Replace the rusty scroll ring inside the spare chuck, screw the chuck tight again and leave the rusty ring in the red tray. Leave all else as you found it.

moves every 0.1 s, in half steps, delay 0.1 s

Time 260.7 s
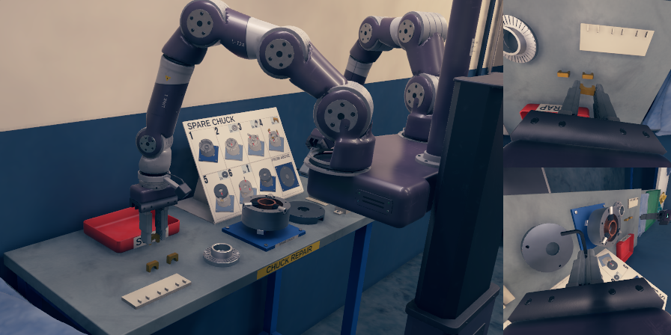C517 R545617617452571448452429448004e586514620 L450633524500600500427501432027e476512517

L462546456500490503500
L471544469500492503500
L484536483
L493528493
L499518499
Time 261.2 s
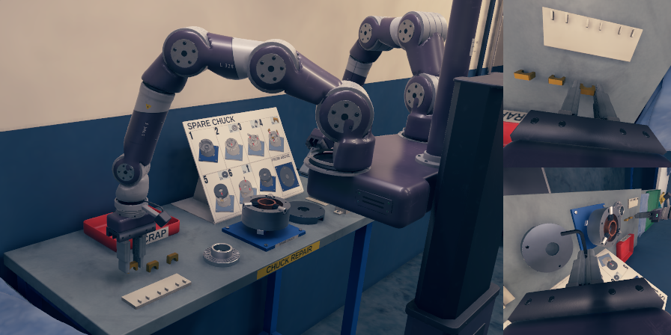C517 R545617617453571448452430448004e586514620 L441645514500600500433500426027e470524510

L503512500
L503506500
L503502500
hold
hold
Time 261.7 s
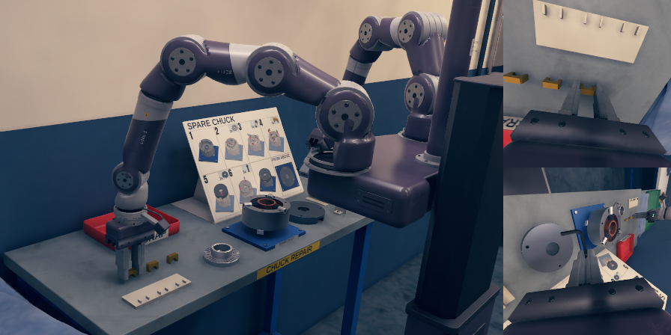C517 R545617617453571448452429448004e586514620 L441649514500600500433500426027e469528510

L500498500
hold
L501498499500500500515
L503498500500500500510
hold
hold
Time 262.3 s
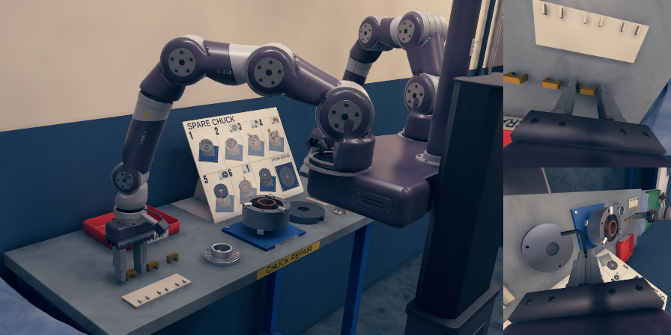C517 R545617617453571448452430448004e586514620 L441649514500600500433500426037e469528510

L501498499
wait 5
L504498502
hold
hold
hold
L501492499
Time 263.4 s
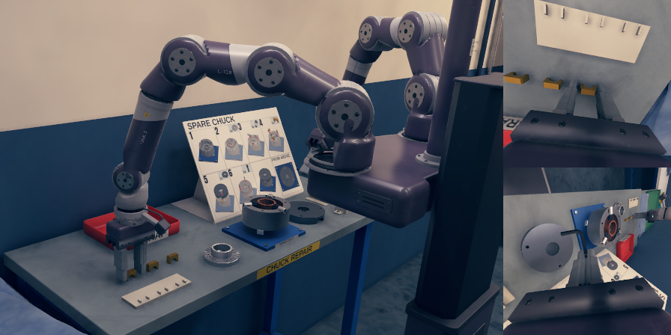C517 R545617617453571448452429448004e586514620 L441649514500600500433500426037e469528510

L503484500
L507472504500502500500
L514462509500506500505
L525454518500514500500
L539454527500522500500
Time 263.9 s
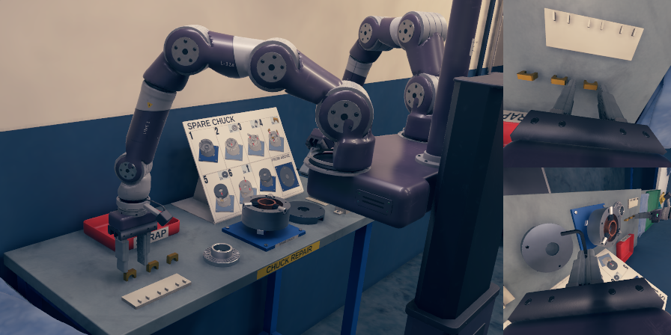C517 R545617617453571448452430448004e586514620 L442643515500600500430500428042e471523510

L550456535500530500500
L557456540501534499500
L560456543500534497500
L558456541500534497505
L557456543500534500500
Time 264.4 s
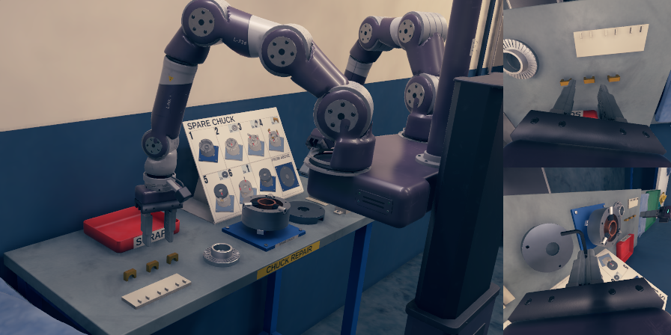C517 R545617617453571448452429448004e586514620 L455631525500600500414500450042e478510517

L560460543500536500500
L561464544500536497500
L560466546500534497500
L561474547501534499500
L565484548501536499506
